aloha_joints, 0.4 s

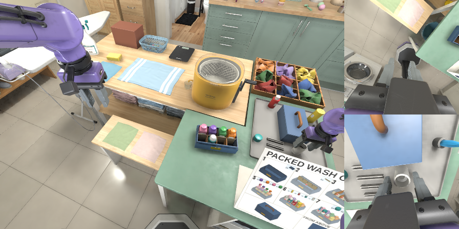R joints 111 60 14 61 -27 -58 7, 462 -623 66, 0 -1 -100, -26 -96 0, 52. L joints 170 16 13 110 2 -76 40, 449 226 391, 0 -1 -100, 0 -100 1, 35. Torso joints 831. Base. Head 0 52. Camera 125 0 740, 62 0 -79, 0 -100 0
[2.963, 0.275, 0.220, 1.917, 0.042, -1.328, 0.700, 0.37, 1.932, 1.040, 0.238, 1.062, -0.476, -1.008, 0.114, 0.55, 0.831, 0.000, 0.000, 0.000, 0.000, 0.907]

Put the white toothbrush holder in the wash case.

[2.964, 0.275, 0.220, 1.917, 0.042, -1.328, 0.700, 0.37, 1.932, 1.040, 0.238, 1.061, -0.474, -1.010, 0.113, 0.28, 0.831, 0.000, 0.000, 0.001, 0.002, 0.908]
